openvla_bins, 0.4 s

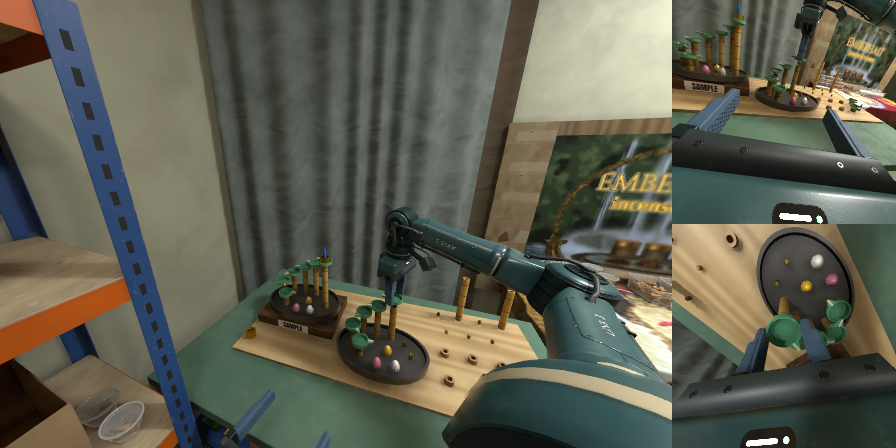R 156 191 595, 0 95 31, -71 22 -67, 43. L -70 322 368, 54 -33 78, 84 16 -51, 110. Base. Head -38 18. Camera 531, 0 -95 -31

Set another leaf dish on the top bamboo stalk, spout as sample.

128 132 130 128 128 128 93 128 128 128 128 128 128 255 128 128 128 128 128
